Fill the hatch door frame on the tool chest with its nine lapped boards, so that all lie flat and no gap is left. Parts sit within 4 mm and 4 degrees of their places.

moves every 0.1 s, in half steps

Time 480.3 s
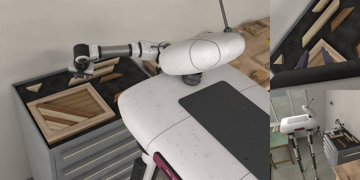C542 R465726519498592540599506491042e556669503

R527500577502580494500
R527504577500580493500
R528504580500576493500
R528506580499568494500
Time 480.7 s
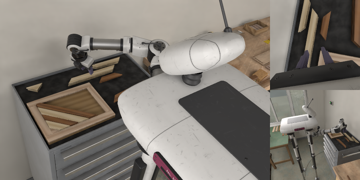C542 R470726533521591536584502445042e546668503

R527506577501558496500
R522506564499540497500
R516506550501522498500
R510504528501508498500
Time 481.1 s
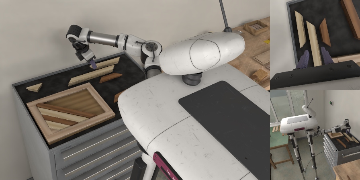C542 R476728548535590524558500418042e540671504

hold
hold
hold
hold
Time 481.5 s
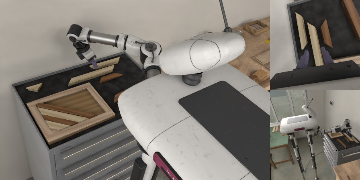C542 R476728549535590525557500418042e539671504

R500524500
R498548499
R498558499499500502500
R497550501
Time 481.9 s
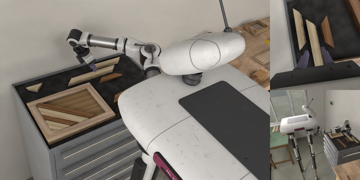C542 R476735549535590524557500418042e540675505

R501540503
R500534500
R500524500
R500514500
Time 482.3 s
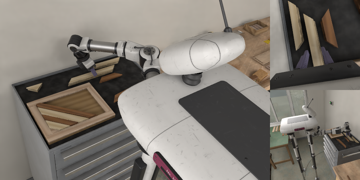C542 R476742550535591524557500418042e540678506

R500506500
hold
hold
R500500500500500500460
R500502500500500500460
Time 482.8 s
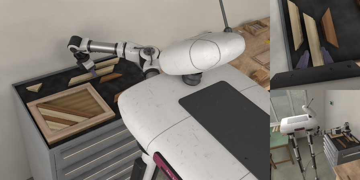C542 R476743550535591524557500418042e540679506

R500502500500500500460
hold
R500500500500500500460
hold
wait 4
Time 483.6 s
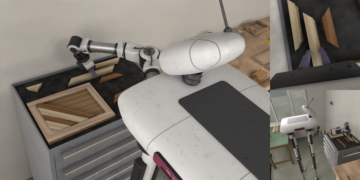C542 R476743550535591524557500418031e540679506

R500486500
R500470500
R500452500
R500446500
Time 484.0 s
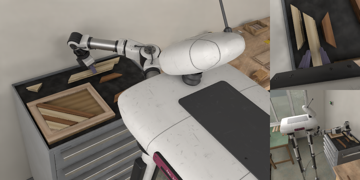C542 R476737550535591525557500418031e540676505

R500460500
hold
R500498500
hold
hold
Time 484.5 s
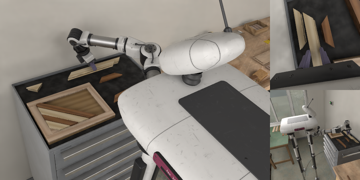C542 R476733550535591524557500418031e540674505

R496496488500492500500
R494492474502482501500
R490486454502466501500
R486484442500450500500e541486497
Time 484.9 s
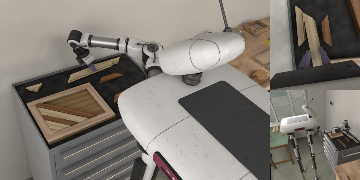C542 R475732545531590529567501426031e543672504

R483484430499434502500
R482486424499424502500
R482488424501416503500
R481490426499414502500
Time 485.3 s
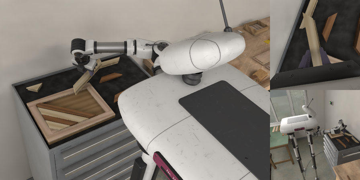C542 R471729530512591541595502468031e553669503

R481492429498414503500
R481494429496414502500
R482496427496414502500
R482498427496414502500
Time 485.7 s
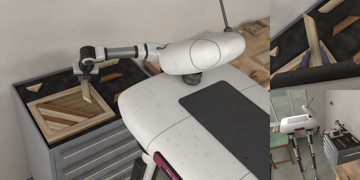C542 R467727516485591538596503528031e565670502

R482500427496414502500
R483502425497414501500
R482504420497414501500
R482508417497416501500
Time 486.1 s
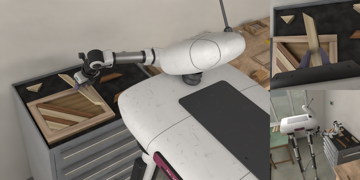C542 R463728500466592522563505578031e572677502

R482512420497424501500
R485518424497434501500
R488522436497454501500
R492522451497474501500
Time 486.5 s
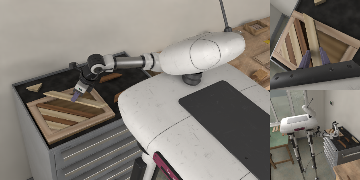C542 R460731485460592503522507597031e570684503

R497514473
hold
R498500499500500500500
hold
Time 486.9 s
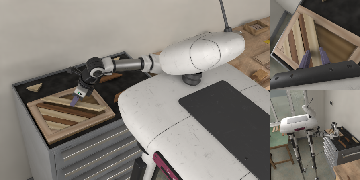C542 R459733481460591500518507598031e569686504

hold
R501512503503500499500
R501522503
R499526502
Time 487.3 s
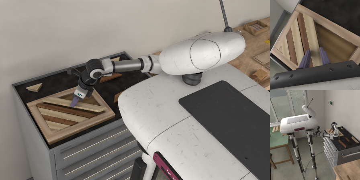C542 R459735482460592501517506598031e569686504

R500522500
R498514499
R494508498
R488502496
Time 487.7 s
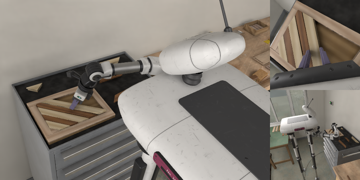C542 R459738482460592501517506598031e568688504

R487502494
R491502496497500501500
R496502499493500503500
R498502503487500508500
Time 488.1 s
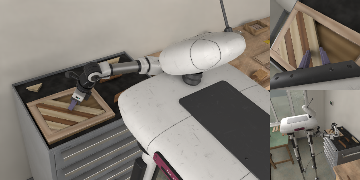C542 R457739481460591500517508598031e567688505

R498502503483500510500
R498502503487500508500
hold
hold
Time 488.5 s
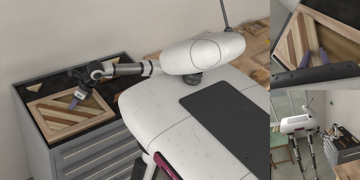C542 R457739481456589493517516597031e571693504

R499502502499500502514
R499502502499500502508
hold
hold
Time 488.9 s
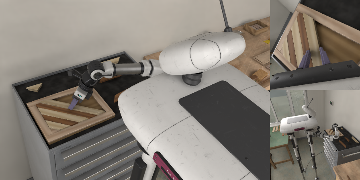C542 R457739481455589492517517597031e571693504

hold
hold
hold
hold
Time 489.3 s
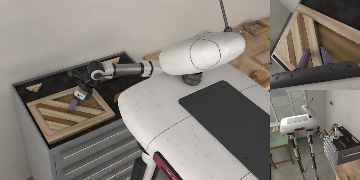C542 R457739481455589492517517597039e571694504

R502488501
R508474503
R529460515501494498500
R553456532502484497506
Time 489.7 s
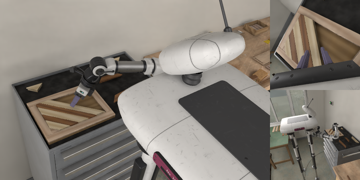C542 R459735482455589492515516597039e573692503

R576460548505474496500
R591470555505468496500e575520469
R598480558506462495500
R598488558508458496500
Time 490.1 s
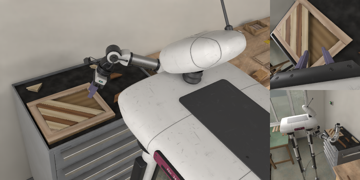C542 R479727494461591486491512599045e588694497

R598494558508456496500
R597496560509456497500
R599500561509456497500
R600502559509456497500
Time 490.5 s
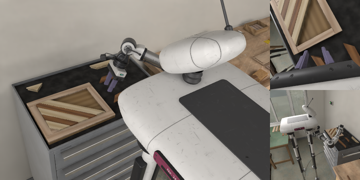C542 R497727504466592481465507594045e599698490

R600504559509456497500
R599506561510458500500
R594510557508464498500e535498471
R584510551507472500500e531478473
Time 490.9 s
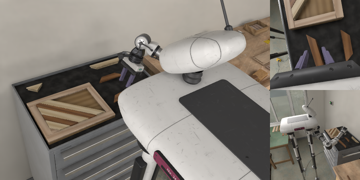C542 R519728517473594478438501579045e606700484

R567508541506482499500
R547506530503490499500
R526504515
hold
